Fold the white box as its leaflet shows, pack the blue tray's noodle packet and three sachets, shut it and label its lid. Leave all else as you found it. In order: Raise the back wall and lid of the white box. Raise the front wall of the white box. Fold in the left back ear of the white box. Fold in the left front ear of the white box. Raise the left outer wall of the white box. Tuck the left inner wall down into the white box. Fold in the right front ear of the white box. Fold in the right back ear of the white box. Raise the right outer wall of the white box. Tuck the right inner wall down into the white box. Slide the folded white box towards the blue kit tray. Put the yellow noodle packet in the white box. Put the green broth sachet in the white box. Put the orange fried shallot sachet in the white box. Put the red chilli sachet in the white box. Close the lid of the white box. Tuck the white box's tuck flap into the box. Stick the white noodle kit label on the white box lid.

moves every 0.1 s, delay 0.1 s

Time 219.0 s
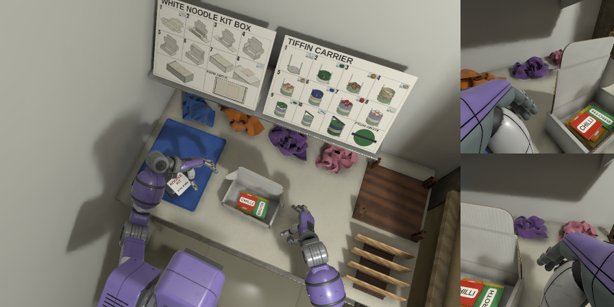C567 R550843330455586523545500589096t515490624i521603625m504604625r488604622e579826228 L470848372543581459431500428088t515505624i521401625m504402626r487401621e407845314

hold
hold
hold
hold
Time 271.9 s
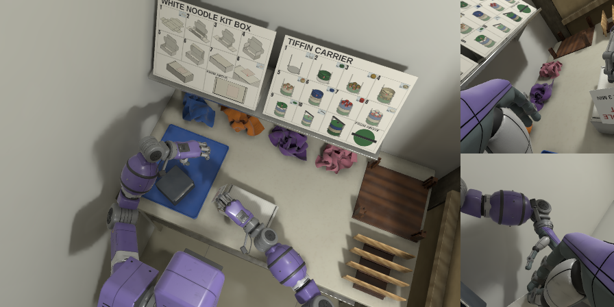C567 R489838346445551566455415528000t515543624i521554625m504552624r488549622e569832249 L464824381514599507404515475060t515490624i521415626m504415625r487415622e401826327

R541512486506500503500t502510496m500495497 L522519471495528514500e521490510
R540515486505500502500 L522523469496528513500e513488509
R537519487 L522527468496527513500e510485509
R533521489 L523531468496526513500e513486508
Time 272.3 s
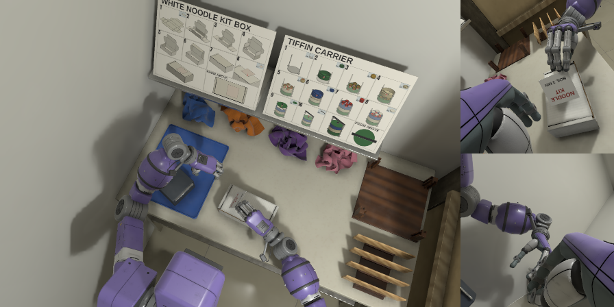C567 R507843340443543570458412520000t515543624i521554625m504551624r488549622e571835236 L473832368494600499402494517060t515490624i521415626m504415625r487415622e409821332

R520513494 L524537474497517508500e514497503
R507505498500500500500 L524541480498508504500e514510497
L514527489499503501500
L505509496
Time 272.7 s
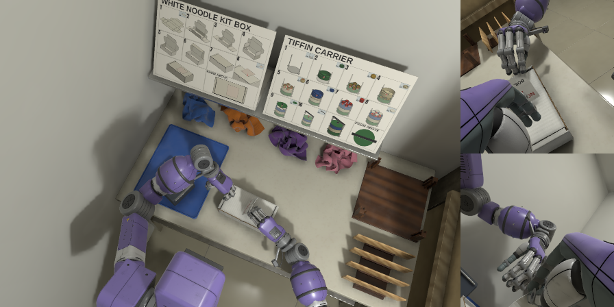C567 R516849337443542570458411519000t515543624i521553625m504551623r488549622e572835232 L483848357479598498411482543060t515490624i521415626m504415625r487415622e415819334

hold
hold
R501501501500499500500
R503504501500498500500
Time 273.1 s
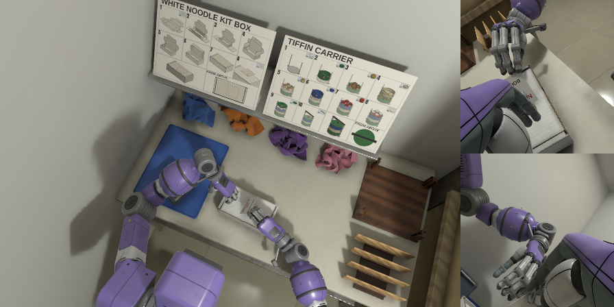C567 R516849337443542570458411519000t515543624i521553625m504551623r488549622e572835232 L485851356480598498412483544060t515490624i521415626m504415625r487415622e415820333

R504507500
R505508498
R507509497
R508509496
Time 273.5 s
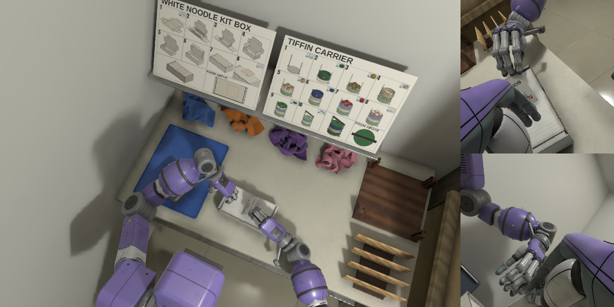C567 R517851337442542569458411518000t515543624i521553625m504551623r488549622e572835232 L485851356480598498412483544060t515490624i521415626m504415625r487415622e415820333

R508509496499500499500
R507509497499500498500
R506510498499500497500
R505511498498500496500
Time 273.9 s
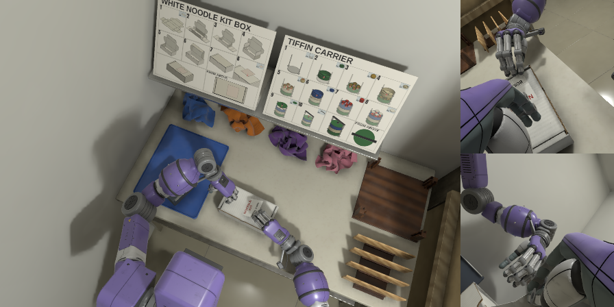C567 R520855336442543569457412519000t515543624i521553625m504551623r488549622e572835231 L485851356480598498412483544060t515490624i521415626m504415625r487415622e415820333

R504510498498500496500
R504510498498500497500
R502506499499500498500
R501502499
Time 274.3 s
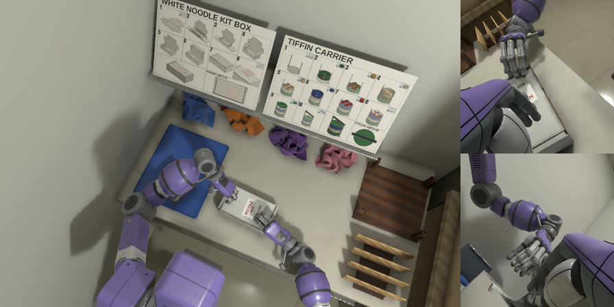C567 R523860335445548568452415521000t515543624i521553625m504551623r488549622e573834231 L484851356480598498412483544060t515490624i521415626m504415625r487415622e415820333

hold
R500500500
hold
hold
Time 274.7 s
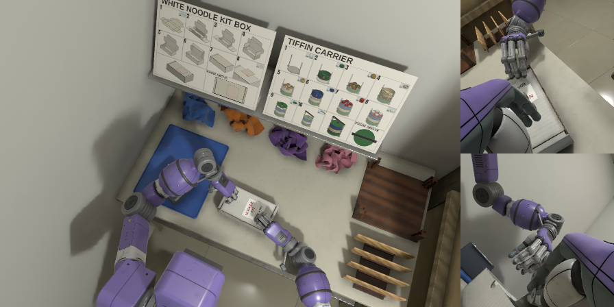C567 R523861334445549568451415521000t515543624i521553625m504551623r488549622e573834231 L485851356480598498412483544060t515490624i521415626m504415625r487415622e415820333

R498500501500501500500
R496500501500502500500
R496500502500502500500
R496500502500502500500
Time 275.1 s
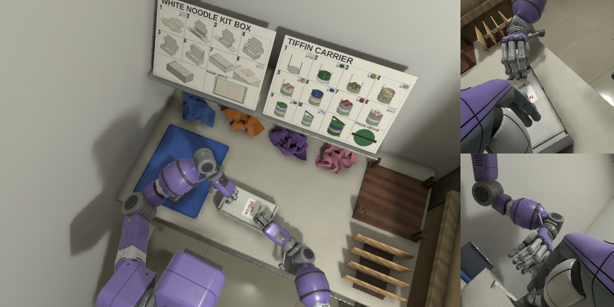C567 R523861335446549568451416522000t515543624i521553625m504551623r488549622e572835230 L485851356480598498412483544060t515490624i521415626m504415625r487415622e415820333

hold
hold
hold
R500500500 L511504498
